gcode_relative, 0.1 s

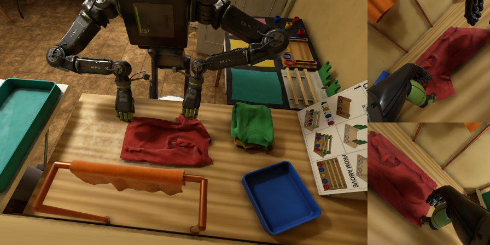R 400 -95 69, 4 0 -100, 99 10 4, 35, tips 15 22 124, 21 72 125, 4 72 125, -13 73 122, -27 75 110. L 356 170 75, 4 -1 -100, -98 20 -4, 36, tips 15 -22 124, 21 -72 125, 4 -72 125, -13 -73 121, -27 -75 109. Base. Camera 862 196 812, -51 -5 -86, -9 100 0

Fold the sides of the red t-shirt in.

T1 G91 G1 X-4.7 Y0.5 Z-3.8 A0.0 B0.1 C-0.4 S35.4
T2 G91 G1 X-3.9 Y0.3 Z-5.1 A0.4 B0.5 C-0.2 S35.6
